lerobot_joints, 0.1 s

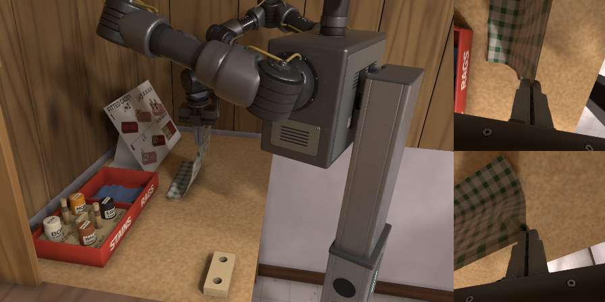R joints 109 22 -118 104 -66 12 158, 519 -182 218, 0 0 -100, 20 -98 0, 1. L joints 108 13 -110 125 -61 -1 -45, 409 65 218, 6 -13 -99, -91 -41 0, 2. Torso joints 860. Base. Camera -251 913 683, 50 -76 -42, -83 -56 3
{"right_j1.pos": 109.0, "right_j2.pos": 22.3, "right_j3.pos": -118.3, "right_j4.pos": 104.1, "right_j5.pos": -65.7, "right_j6.pos": 11.9, "right_j7.pos": 158.3, "right_grip.pos": 1, "left_j1.pos": 107.7, "left_j2.pos": 12.5, "left_j3.pos": -110.3, "left_j4.pos": 125.4, "left_j5.pos": -61.3, "left_j6.pos": -0.9, "left_j7.pos": -44.8, "left_grip.pos": 2, "t1.pos": 860.2, "forward.pos": 0.0, "left.pos": 0.0, "turn_left.pos": 0.0}

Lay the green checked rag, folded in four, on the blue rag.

{"right_j1.pos": 106.7, "right_j2.pos": 25.3, "right_j3.pos": -119.4, "right_j4.pos": 111.1, "right_j5.pos": -64.4, "right_j6.pos": 6.4, "right_j7.pos": 161.8, "right_grip.pos": 1, "left_j1.pos": 103.9, "left_j2.pos": 9.0, "left_j3.pos": -111.4, "left_j4.pos": 129.3, "left_j5.pos": -60.8, "left_j6.pos": -8.2, "left_j7.pos": -38.8, "left_grip.pos": 0, "t1.pos": 861.1, "forward.pos": 0.0, "left.pos": 0.0, "turn_left.pos": 0.0}
